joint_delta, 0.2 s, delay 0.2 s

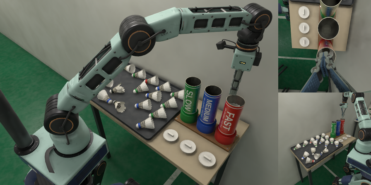R joints 42 44 -4 52 3 85 35, 478 -435 295, 0 0 -100, 99 17 0, 0. Torso joints 280. Camera -214 -517 845, 60 46 -66, 56 -82 -6

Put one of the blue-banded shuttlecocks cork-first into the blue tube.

R458395512674483435472540
